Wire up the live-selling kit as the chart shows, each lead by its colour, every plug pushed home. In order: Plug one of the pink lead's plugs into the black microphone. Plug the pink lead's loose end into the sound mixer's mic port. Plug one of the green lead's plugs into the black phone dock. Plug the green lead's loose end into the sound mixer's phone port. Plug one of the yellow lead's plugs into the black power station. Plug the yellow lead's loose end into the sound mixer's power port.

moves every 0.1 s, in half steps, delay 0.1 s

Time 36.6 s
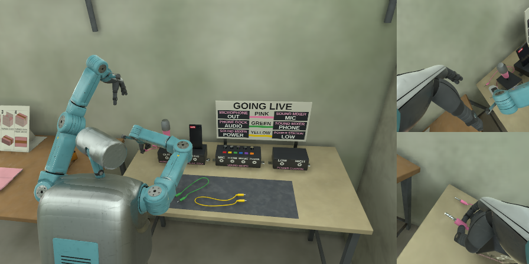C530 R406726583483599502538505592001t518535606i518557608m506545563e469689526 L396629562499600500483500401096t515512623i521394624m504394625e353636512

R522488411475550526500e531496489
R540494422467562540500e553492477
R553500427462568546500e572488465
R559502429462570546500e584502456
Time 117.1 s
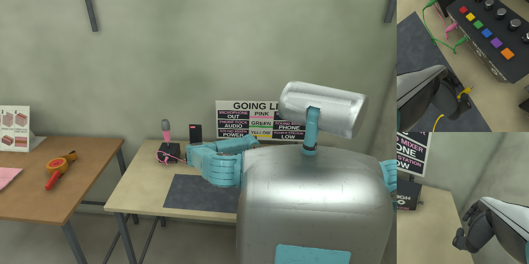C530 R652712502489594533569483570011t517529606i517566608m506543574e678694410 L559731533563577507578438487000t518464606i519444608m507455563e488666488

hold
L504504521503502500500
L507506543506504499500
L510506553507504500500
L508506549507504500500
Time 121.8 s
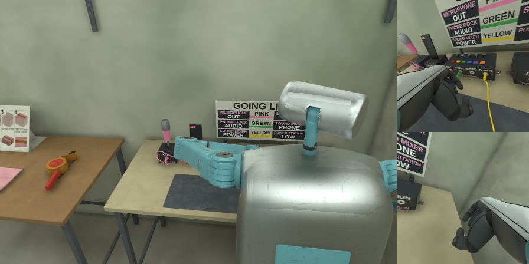C530 R652712501489594533569483570011t517529606i517566608m506543574e678694410 L551713522532592521554500416011t517472606i517434608m506457574e476657486

L496486466513516525500
L499492479509510517500
L499498492506506509500
hold
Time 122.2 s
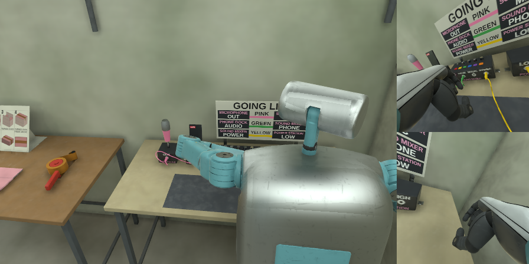C530 R652712502489594533569483570011t517529606i517566608m506543574e678694410 L549710515520594527542517411011t517472606i517434608m506457574e479656488

hold
hold
hold
hold
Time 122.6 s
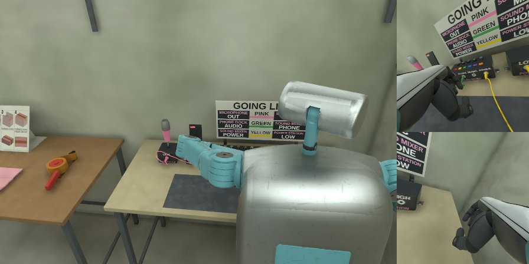C530 R652712502489594533569483570011t517529606i517566608m506543574e678694410 L549710515519594527542517411011t517472606i517434608m506457574e479656488

hold
hold
hold
hold
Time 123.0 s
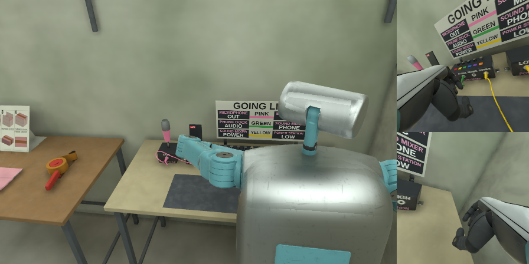C530 R652712502489594533569483570011t517529606i517566608m506543574e678694410 L549710515519594527542517411011t517472606i517434608m506457574e479656488

done
